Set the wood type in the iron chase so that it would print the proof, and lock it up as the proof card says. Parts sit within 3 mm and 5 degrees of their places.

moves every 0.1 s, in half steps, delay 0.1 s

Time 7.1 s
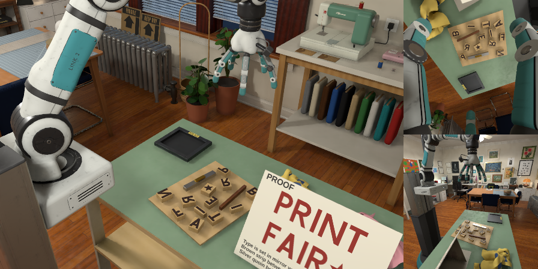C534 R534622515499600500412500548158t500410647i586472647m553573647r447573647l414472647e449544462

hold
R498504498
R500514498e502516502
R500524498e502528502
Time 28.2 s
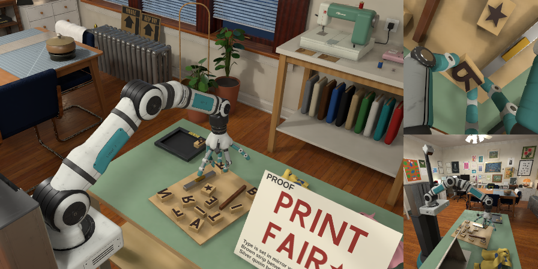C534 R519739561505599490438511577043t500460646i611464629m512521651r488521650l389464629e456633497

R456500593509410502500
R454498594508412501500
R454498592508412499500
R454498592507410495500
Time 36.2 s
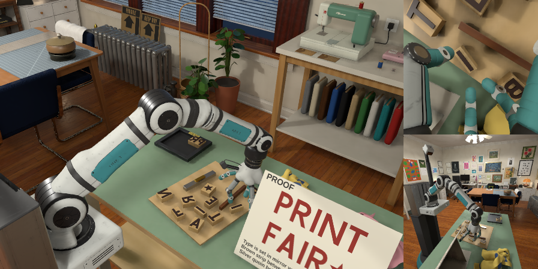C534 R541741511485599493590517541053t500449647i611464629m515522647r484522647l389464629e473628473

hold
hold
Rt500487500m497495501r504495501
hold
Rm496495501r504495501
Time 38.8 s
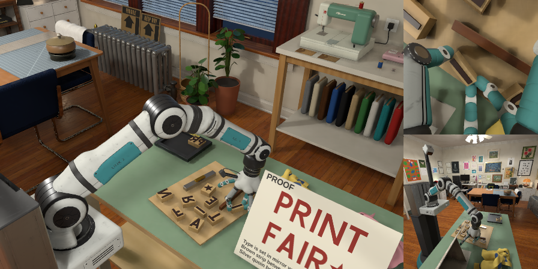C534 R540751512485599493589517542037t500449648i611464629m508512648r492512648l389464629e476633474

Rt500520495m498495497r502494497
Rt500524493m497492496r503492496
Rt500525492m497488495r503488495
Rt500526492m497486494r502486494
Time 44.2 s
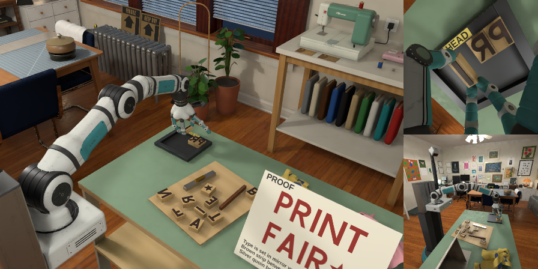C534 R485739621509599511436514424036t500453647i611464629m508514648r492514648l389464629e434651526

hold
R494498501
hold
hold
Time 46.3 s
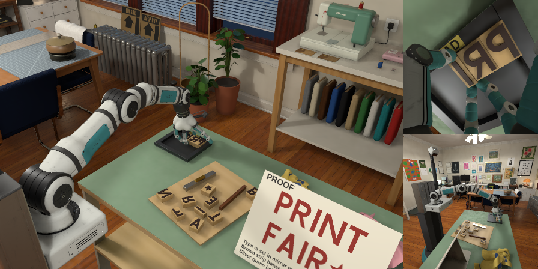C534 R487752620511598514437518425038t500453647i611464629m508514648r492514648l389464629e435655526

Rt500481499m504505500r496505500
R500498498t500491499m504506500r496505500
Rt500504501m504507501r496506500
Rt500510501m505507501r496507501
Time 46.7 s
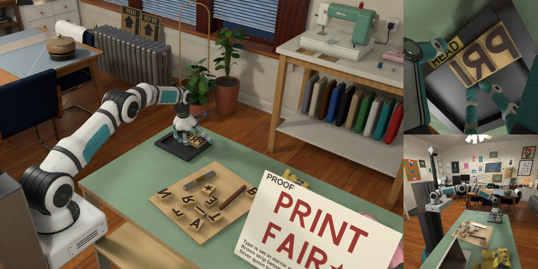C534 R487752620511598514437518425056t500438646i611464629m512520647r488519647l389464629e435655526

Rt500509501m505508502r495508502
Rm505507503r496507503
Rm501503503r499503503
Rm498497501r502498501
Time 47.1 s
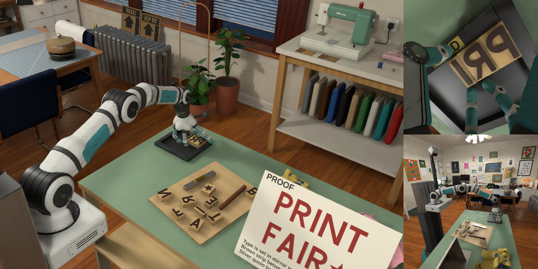C534 R487752620512598514437518425057t500447647i611464629m515524648r485524649l389464629e435655526

Rm496495501r504495501
Rm496494500r504494500
R502500498m495494499r504494500
R502490498
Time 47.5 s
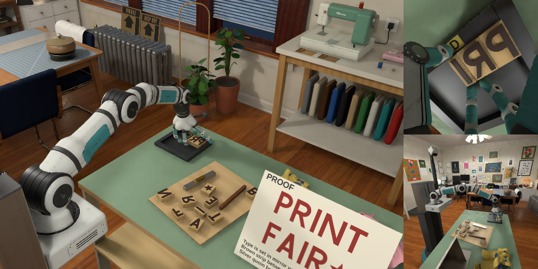C534 R487752620511598514437518425048t500447647i611464629m511518649r489518649l389464629e435655526

R502474498m502503499r497504500
R500458498m504505500
R499450494m505504500r496505500
R494452481m504502499r496504499
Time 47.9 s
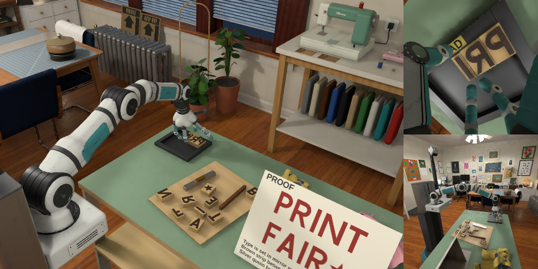C534 R487745620512598514437518425052t500447647i611464629m513520648r487521649l389464629e434650525

R491456461500502500500r497502499
R484472436500504500500r498501499
R478488415500506500500r500499499
R476496403498508500500r500499499
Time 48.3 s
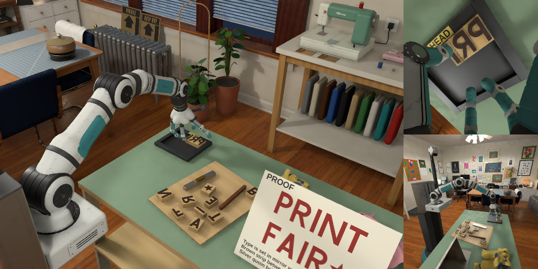C534 R484739607512598514435519427055t500447647i611464629m515521647r484522648l389464629e432633518

R473496389498508500500r500499499
R471498375498510502500
R469498365498510502500
R469500365498510502500
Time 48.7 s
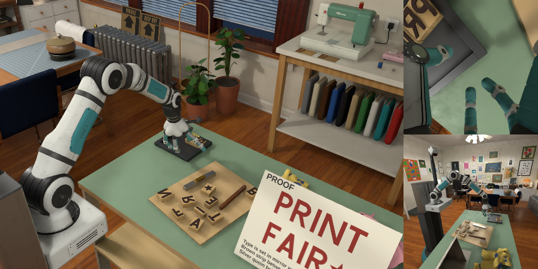C534 R478739581513598513430518431054t500447647i611464629m515521647r485521647l389464629e428615504

R469498365498510500500
R467496366498510500500
R465498366498508500500
R465502366496508503500
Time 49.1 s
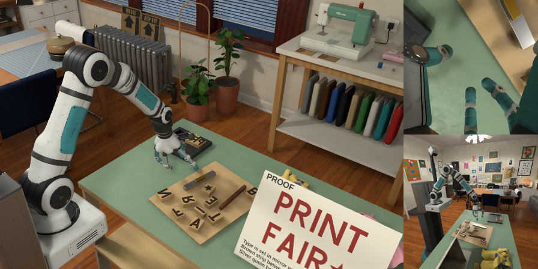C534 R471738552514598512425518437054t500447647i611464629m515521647r484521647l389464629e422602488

R469502367496510503500
R476504378498510500500
R481508410498506500500
R488510445498504500500
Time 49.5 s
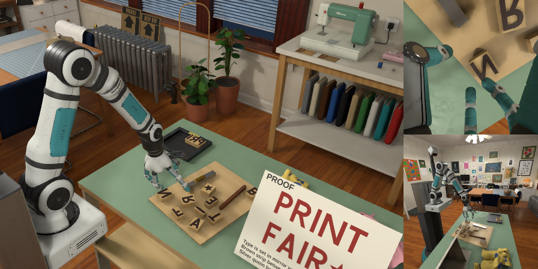C534 R465740527514599511421517441054t500447647i611464629m515521647r484521647l389464629e417596476

R495506474
hold
R500500498
hold
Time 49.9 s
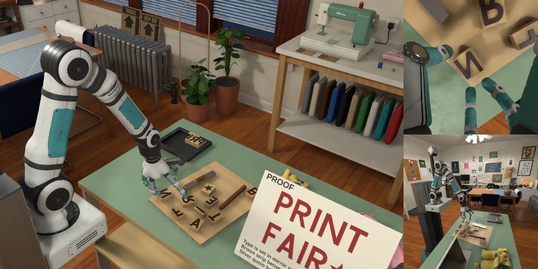C534 R465741524514599510420517442054t500447647i611464629m515521647r484521647l389464629e417595475

hold
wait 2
R500500500
hold
hold
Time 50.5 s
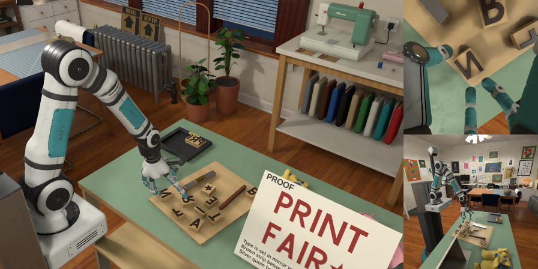C534 R465741525514599509420517442054t500447647i611464629m515521647r484521647l389464629e417596475

R500500498
R499512496
R497526496
R499536496
R499536496
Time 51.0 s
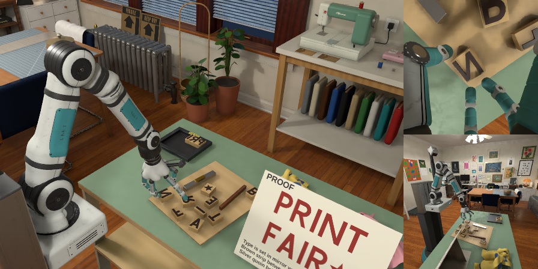C534 R465745524514599509420517442054t500447647i611464629m515521647r484521647l389464629e420598479

R499528496
R499518496
R500508498
hold
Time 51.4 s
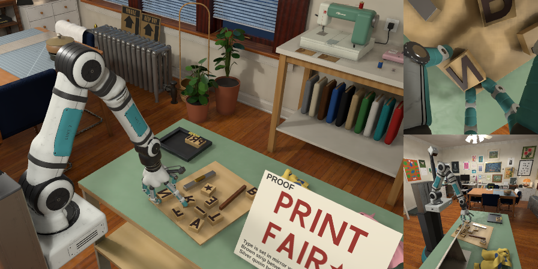C534 R465751524514599509420517442054t500447647i611464629m515521647r484521647l389464629e423600482

hold
hold
Rt500513500m496495501r504495501
hold
Rm496494500r504495500
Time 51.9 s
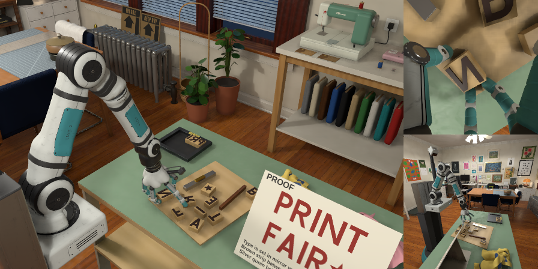C534 R465751524514599510420517442048t500453647i611464629m514519648r486520648l389464629e423600482

Rt500507499m495493498r505493499
Rt500510498m494491497r505492498
Rt500514496r505491497
Rt500517494r506489495
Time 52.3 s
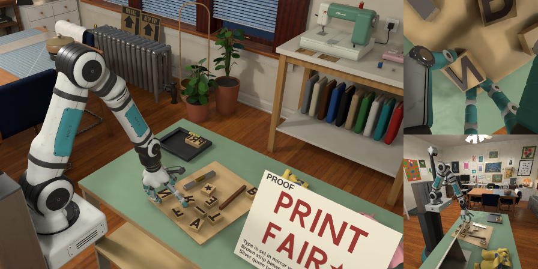C534 R464751524514599509420517442042t500455648i611464629m511517649r488517649l389464629e423600482

Rt500521493r506487494
Rt500523491
hold
hold
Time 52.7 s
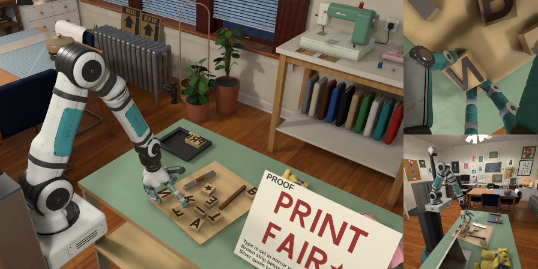C534 R465750524514599510420517442041t500457647i611464629m511518649r489518649l389464629e423600482

R497488496
R497474494
R499460496
R500454500
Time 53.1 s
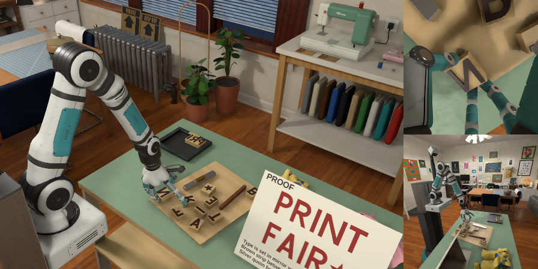C534 R464747524514599510420517442042t500459646i611464629m511520650r489520650l389464629e420597478

R503458516
R507468535500498502500
R513482571500494502500
R515494603500492502500
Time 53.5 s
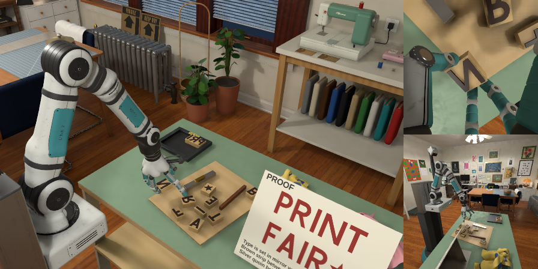C534 R465739530513599510421516441042t500459645i611464629m511520650r489520650l389464629e418597478

R517500617500492500500
R517500617500490500500
R517498617500490502500
R518498619502492502500
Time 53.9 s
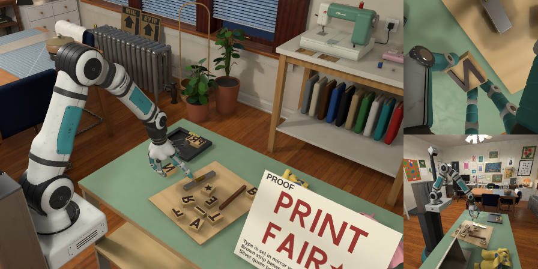C534 R469739556512599510425515435042t500460645i611464629m511520650r489520650l389464629e422605493

R522498620502492500500
R524500618502490500500
R524500618502490500500
R522498618502492500500
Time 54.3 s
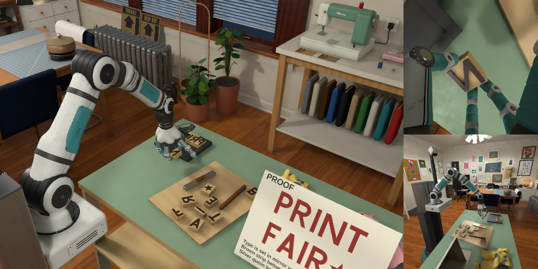C534 R473739582510599510430515430042t500460645i611464629m511520650r489520650l389464629e427617507

R521498616502492500500
R521502612502492500500
R516508601502492500500
R514512587502492500500
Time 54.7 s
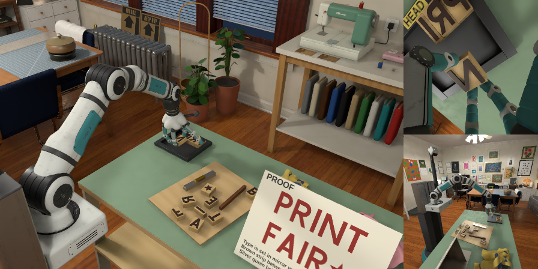C534 R477740608509599511434514426042t500460645i611464629m511520650r489520650l389464629e430636520

R514512577504494499500
R511512561504496499500
R508510541
R503504518502498500500
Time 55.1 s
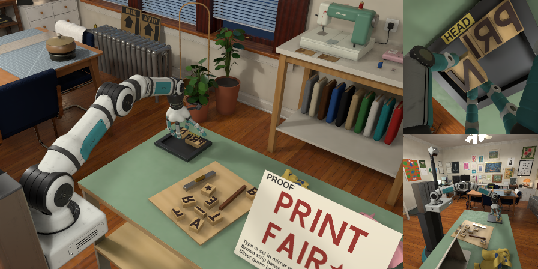C534 R479744624509599512437515424042t500460645i611464629m511520650r489520650l389464629e432654528

hold
hold
R502496498
hold
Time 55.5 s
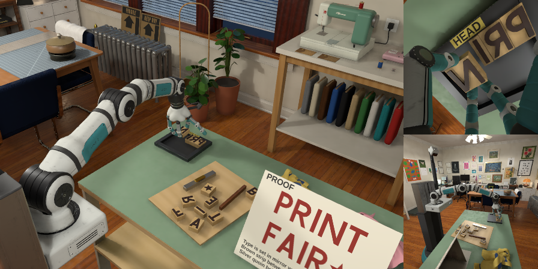C534 R480744625509599512438515423042t500460645i611464629m511520650r489520650l389464629e432655528

hold
R500504498502500500500
R500512500504500499500
R500520500
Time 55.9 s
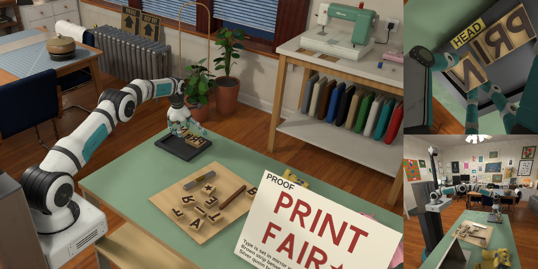C534 R480745626509599513438516423042t500460645i611464629m511520650r489520650l389464629e432656528

R502522498
R504520497
R506516499
R508512499
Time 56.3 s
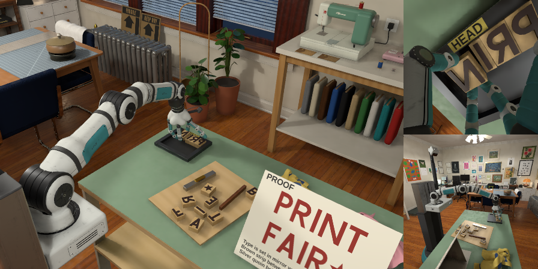C534 R480750626509599514438516424042t500460645i611464629m511520650r489520650l389464629e432659529

R510506498
hold
hold
hold
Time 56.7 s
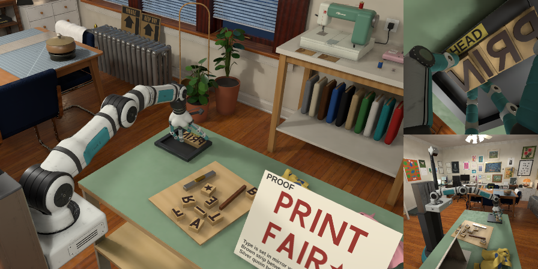C534 R482751626509599514438516424042t500460645i611464629m510521650r489520650l389464629e433661529

Rt500487500m509501500r492502500
Rt500483500m512499500r490500500
Rt500483499m512499499r488499499
Rt500492500m511500499r490501499
R502498498t500504500m506503499r494504499
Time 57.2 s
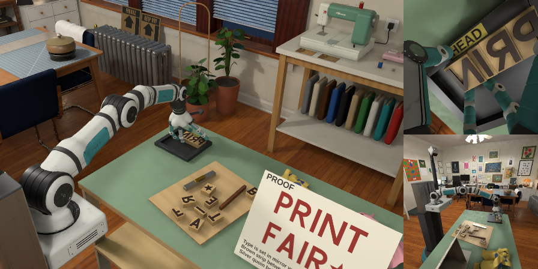C534 R482751626509599514438516424060t500443645i611464629m521520649r479520650l389464629e433661529

Rt500508501m501507499r500508499
Rt500507500m494510499r506503498
Rt500504500m490504498r508499498
Rm493498498r506496498
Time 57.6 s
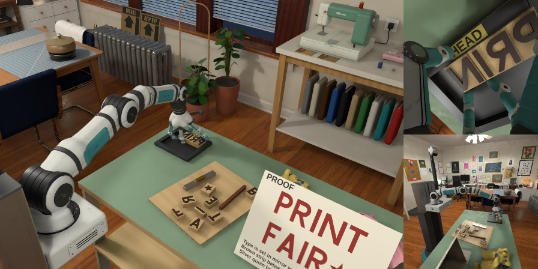C534 R482752626509599514438516424061t500450645i611464629m520527648r480525648l389464629e433662529

Rt500500501m497494499
Rt500499501
Rt500498501
hold
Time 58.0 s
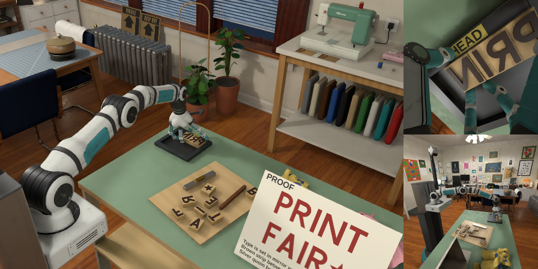C534 R482752626509599514438517424053t500450646i611464629m516522647r484522646l389464629e433662529

hold
R499496496
hold
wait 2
R499484496
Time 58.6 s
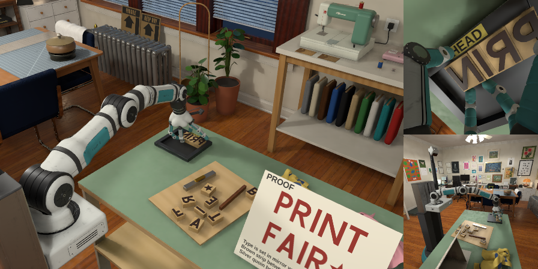C534 R482751626509599514438517424054t500449647i611464629m516522647r484522646l389464629e433661529

R499470496
R501456496
R501450494500502502500
R504448479501514504500
